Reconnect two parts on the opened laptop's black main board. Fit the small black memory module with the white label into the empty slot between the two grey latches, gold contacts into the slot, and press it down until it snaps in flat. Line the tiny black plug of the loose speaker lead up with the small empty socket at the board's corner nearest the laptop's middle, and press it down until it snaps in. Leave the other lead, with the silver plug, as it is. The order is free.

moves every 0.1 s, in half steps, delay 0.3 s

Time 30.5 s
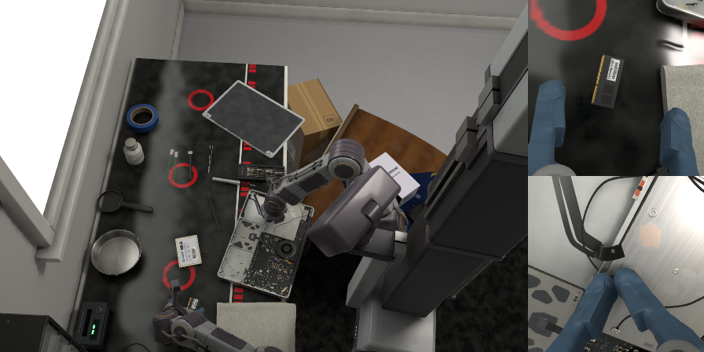C558 R522870436495599511591500541000e564767426 L462851356514584553596500473072e516799305

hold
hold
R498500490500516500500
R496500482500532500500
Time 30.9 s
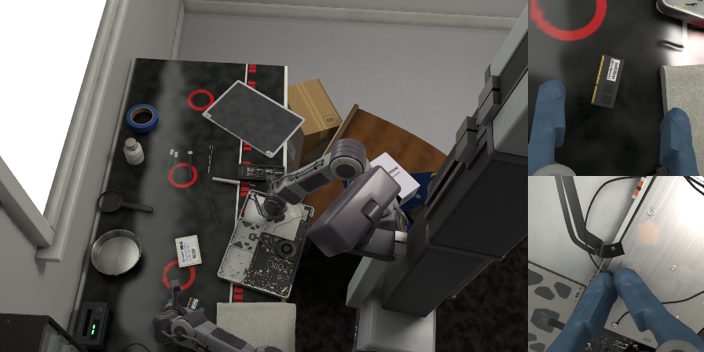C558 R522868436495599511591500541000e565767426 L462851356514584553596500473072e516799305

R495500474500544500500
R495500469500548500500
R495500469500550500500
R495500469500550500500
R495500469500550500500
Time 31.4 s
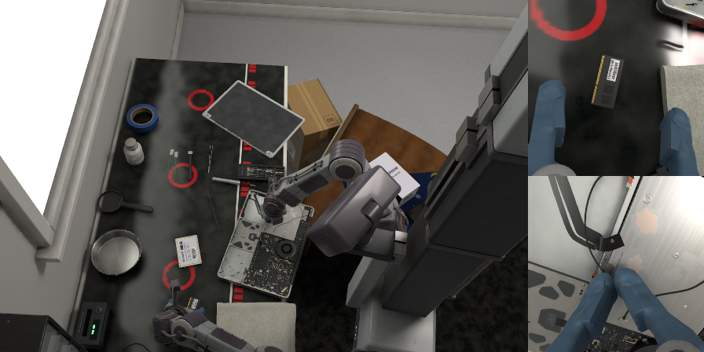C558 R522868433497599512596500527002e564767425 L462851356514584553596500473072e516799305

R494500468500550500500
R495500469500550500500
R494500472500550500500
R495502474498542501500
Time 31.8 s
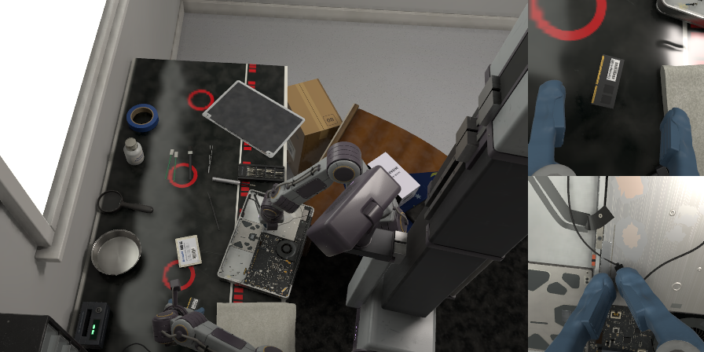C558 R521868428500599512600500500002e562768423 L462851356514584553596500473072e516799305

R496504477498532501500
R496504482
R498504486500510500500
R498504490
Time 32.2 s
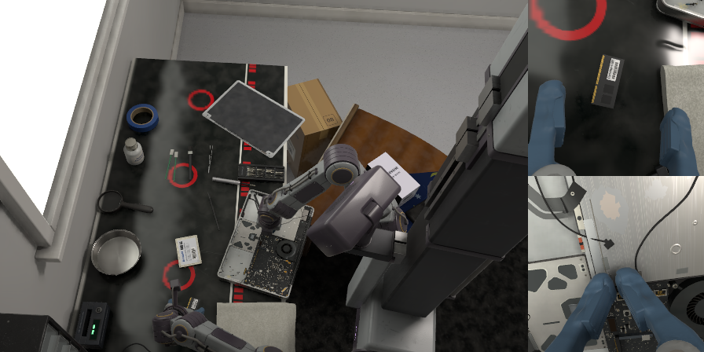C558 R520868424503599512597500475002e561769423 L462851356514584553596500473072e516799305

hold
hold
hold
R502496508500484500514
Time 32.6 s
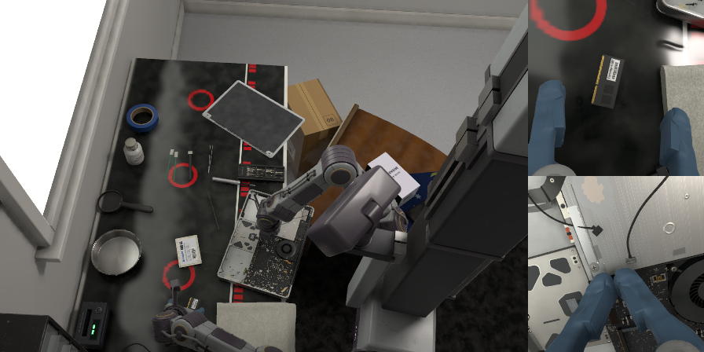C558 R520869422504599511595500469000e560770422 L462851356514584553596500473072e516799305

R503492516500470500508
R504490523500458500500
R504492527500454500500
R504494527500452500500
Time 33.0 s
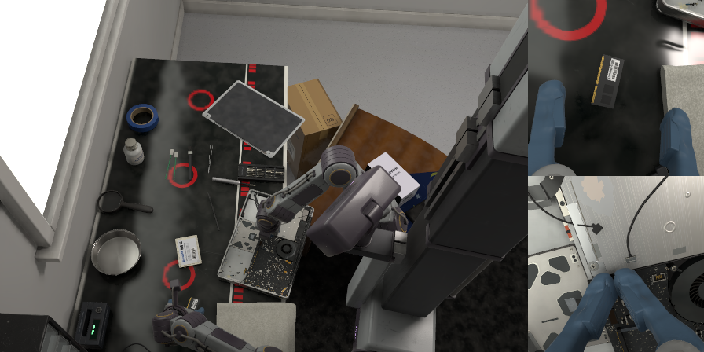C558 R520869422503599512597500474000e560769422 L462851356514584553596500473072e516799305

R506498528500452500500
R506498528500452500500
R506500528500452500500
R506500528500450500500
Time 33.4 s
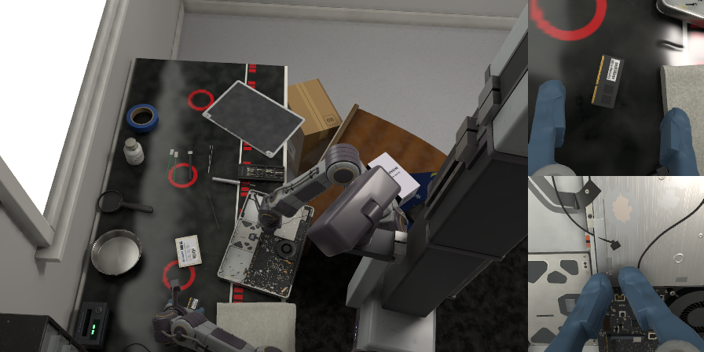C558 R521868426500599512600500499006e562768423 L462851356514584553596500473072e516799305

R505502524500452500500
R504504523501460502500
R504504518501472502500
R503504512500482500500
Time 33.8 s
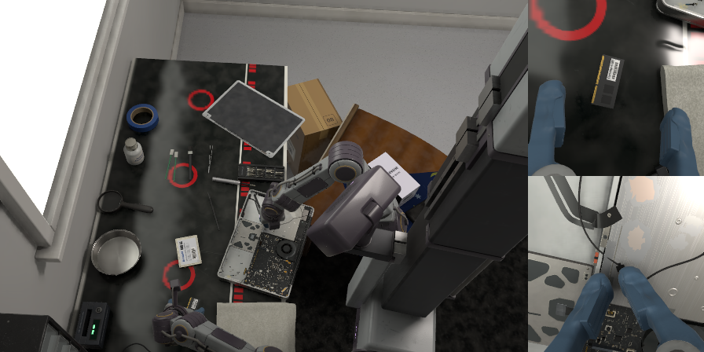C558 R522868431497599511597500526006e564767424 L462851356514584553596500473072e516799305

R501502506500492500500
hold
hold
hold
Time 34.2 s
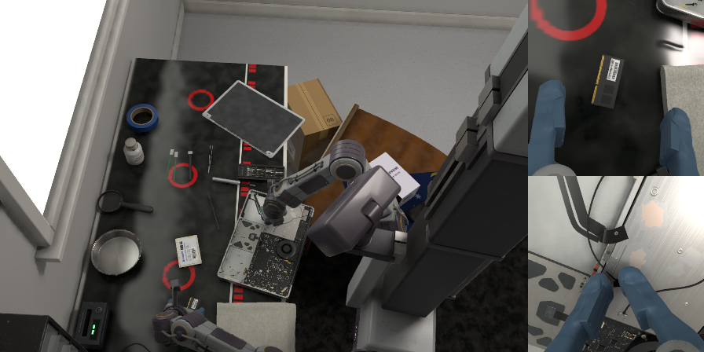C558 R522868433495599511593500538006e565767425 L462851356514584553596500473072e516799305

R501502497500512500500
R501504497500524500500
R501504497500530500500
R502506499500528500500
R502506499502520499500
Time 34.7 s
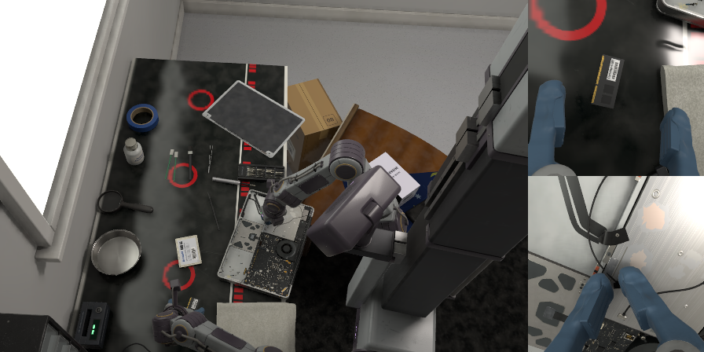C558 R522868433495599511593500536006e564767425 L462851356514584553596500473072e516799305

R500508500
R500508500
hold
R500506500
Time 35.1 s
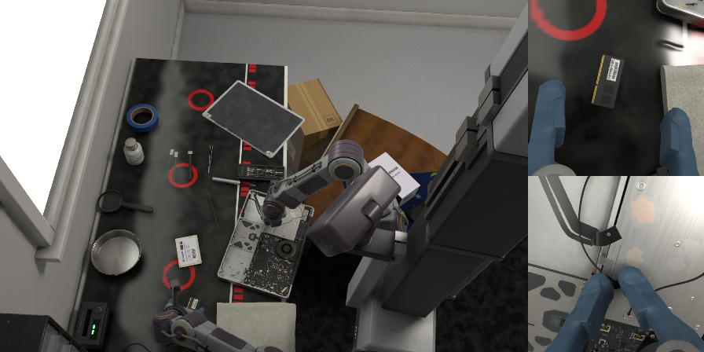C558 R522869433497599512598500522006e563768425 L462851356514584553596500473072e516799305

hold
R500506500500500500495
hold
hold
hold
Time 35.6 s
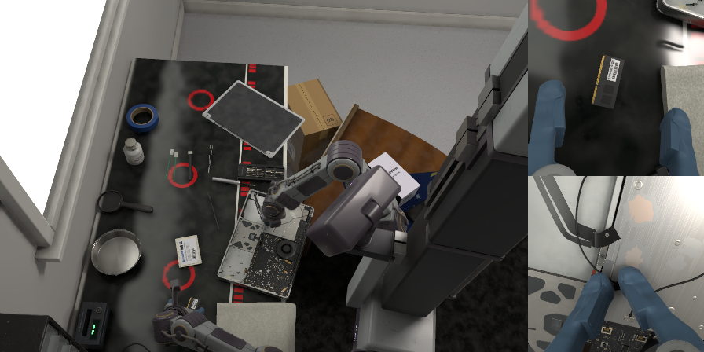C558 R522870433497599512598500521006e563768425 L462851356514584553596500473072e516799305

R501506502
hold
hold
hold
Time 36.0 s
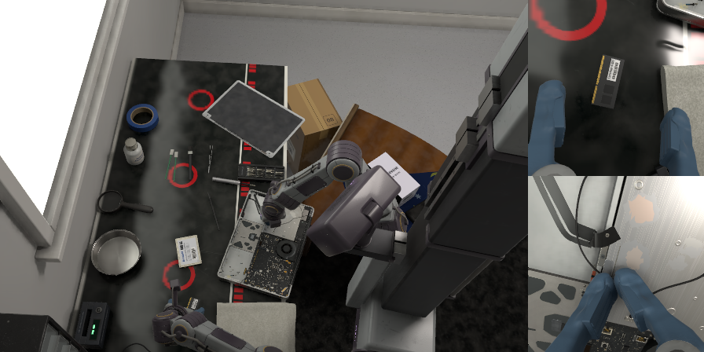C558 R522870433497599512598500521000e563768425 L462851356514584553596500473072e516799305

hold
hold
hold
R500502500
R500498500
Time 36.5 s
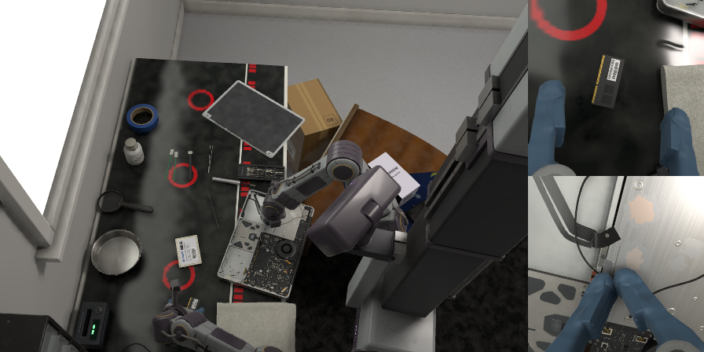C558 R522870433497599512598500521000e563768425 L462851356514584553596500473072e516799305

R500494500
R500490500
hold
hold
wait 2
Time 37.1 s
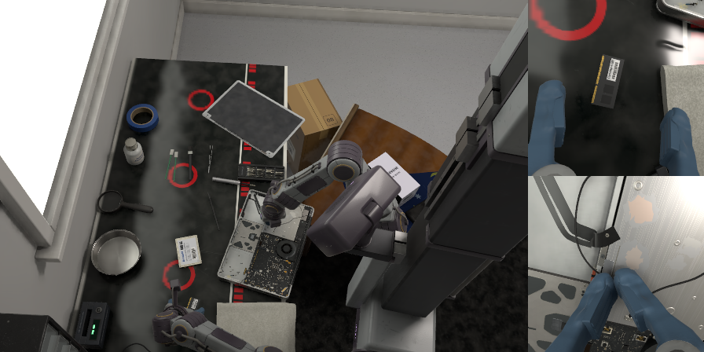C558 R522869433497599512598500521000e564767425 L462851356514584553596500473072e516799305

hold
hold
hold
hold
hold
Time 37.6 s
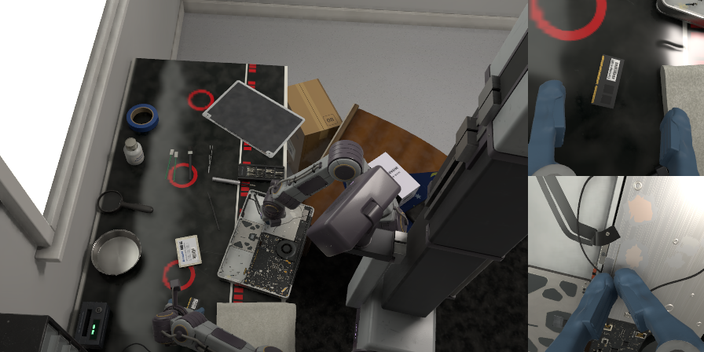C558 R522869433497599512598500521000e564767425 L462851356514584553596500473072e516799305

R500500500500502500500
R499500494500510500500
R498500486498520501500
R497500479498528501500
R496500477500532500500
R495500476499534498500
R495500476499534498500
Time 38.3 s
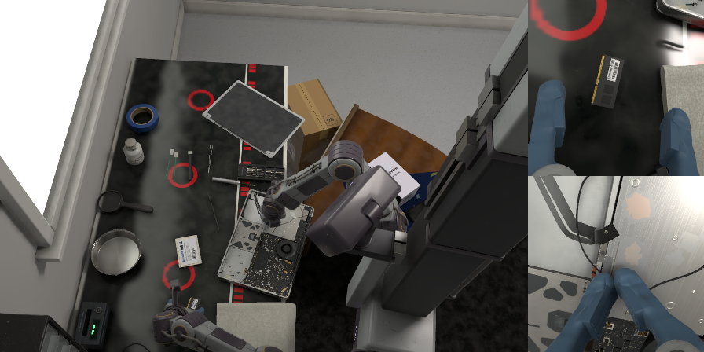C558 R522869432498599512599500515000e564767425 L462851356514584553596500473072e516799305

R495500476500534500500
R495500476498534501500
R495500476498534501500
R494502477498534501500
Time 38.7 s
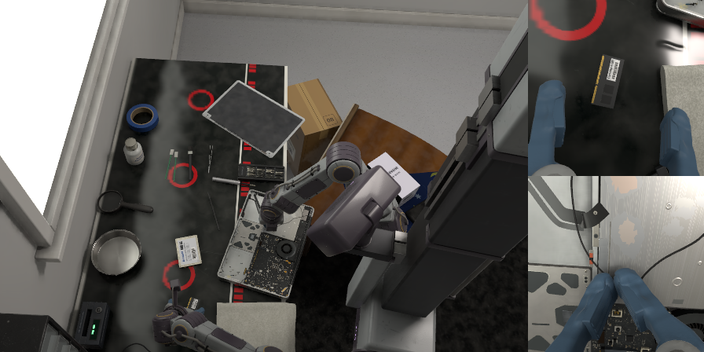C558 R521869428501599512600499497000e562768424 L462851356514584553596500473072e516799305

R495502480500530500500
R495502480500526500500
R497502484500518500500
R498502486
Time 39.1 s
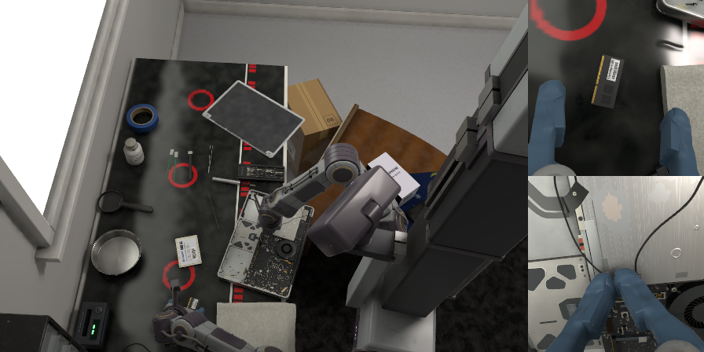C558 R520869424503599511598500479000e561769423 L462851356514584553596500473072e516799305

R498502490
hold
hold
hold
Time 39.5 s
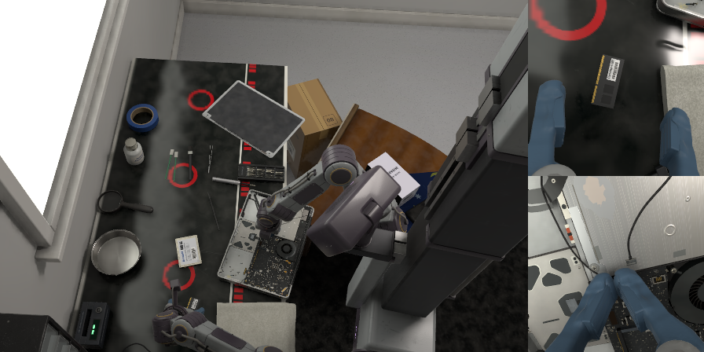C558 R520869422504599511595500470000e560769423 L462851356514584553596500473072e516799305

hold
hold
hold
R500502500
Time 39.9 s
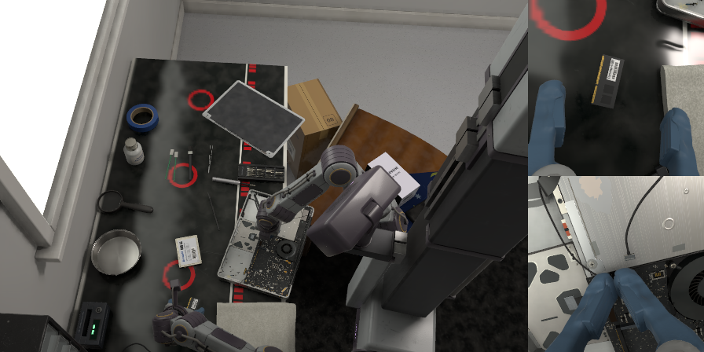C558 R520869421504599511595500469000e560770422 L462851356514584553596500473072e516799305

R501504502
R501506502502500499500
R498506501
hold
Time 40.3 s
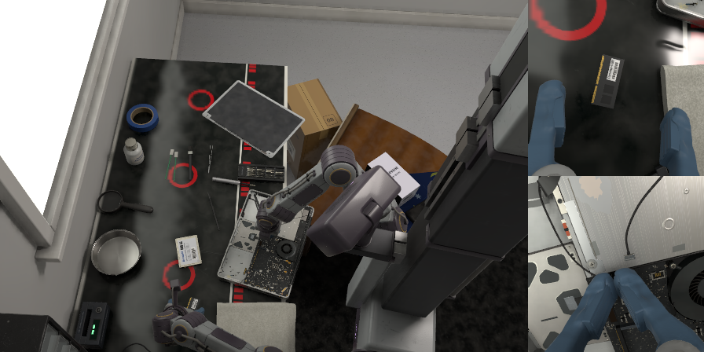C558 R520869421504599511595500469000e560770422 L462851356514584553596500473072e516799305

R500504500
hold
hold
R500502500
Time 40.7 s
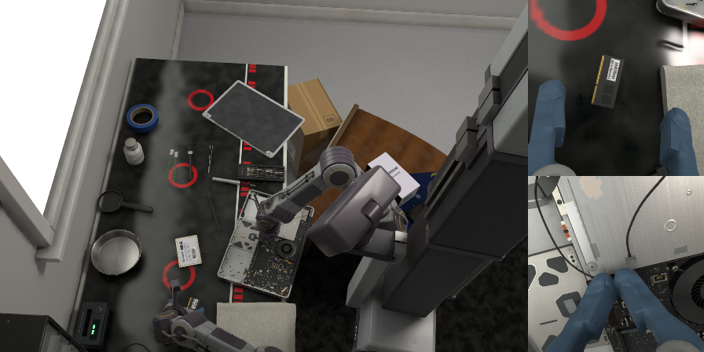C558 R520870421504599512595500469000e559770422 L462851356514584553596500473072e516799305

hold
hold
hold
hold
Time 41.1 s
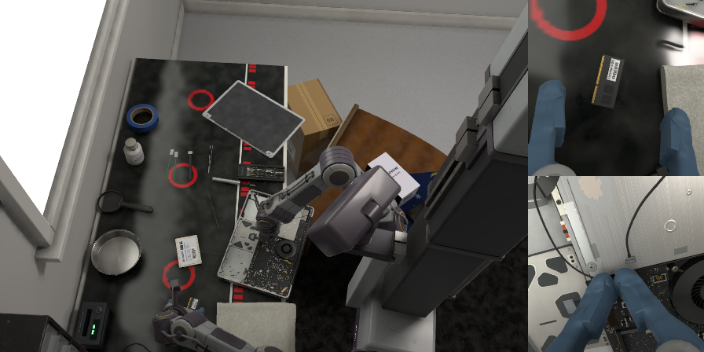C558 R520870421504599512595500469000e559770422 L462851356514584553596500473072e516799305

R500500500
R500498500
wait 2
R498500501
R498502501
hold
R500502500
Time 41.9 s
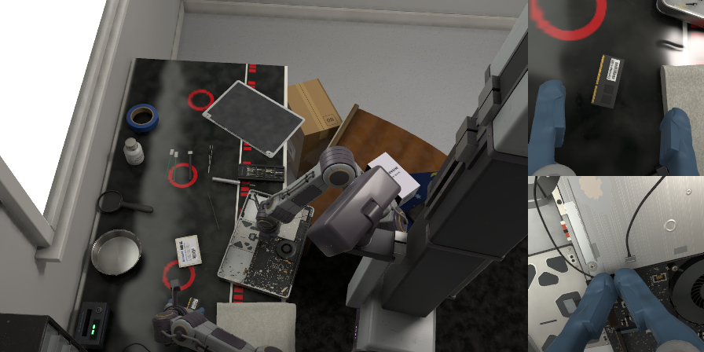C558 R520870421504599512595500469000e559770422 L462851356514584553596500473072e516799305

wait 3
R502500499
hold
R502502499
hold
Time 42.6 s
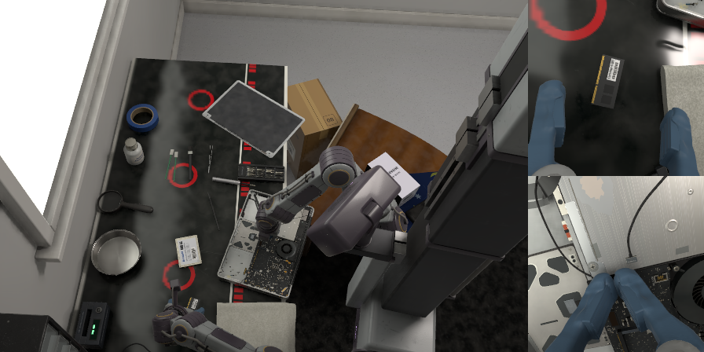C558 R520870421504599512595500469000e559770422 L462851356514584553596500473072e516799305

hold
hold
R500502500500500500506
hold
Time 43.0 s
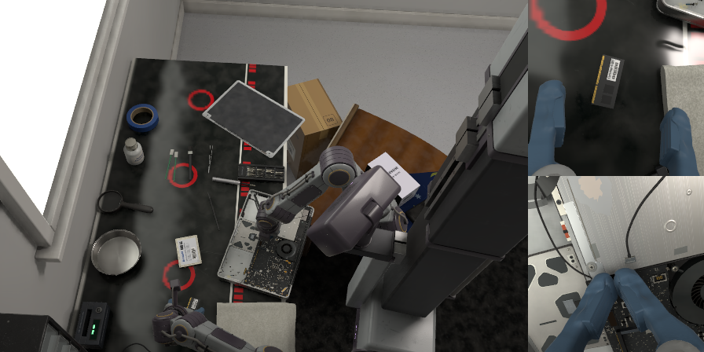C558 R520870421504599512595500469000e559770422 L462851356514584553596500473072e516799305

hold
R500500500
hold
hold
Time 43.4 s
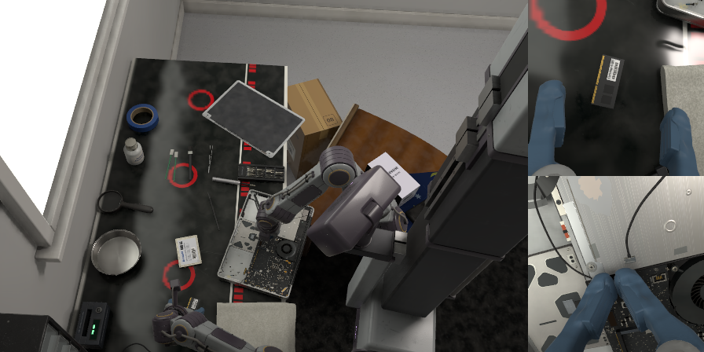C558 R520870421504599512595500469000e559770422 L462851356514584553596500473072e516799305

R500498500
R500494500
R500492500
R500490500
R500492500500500500514
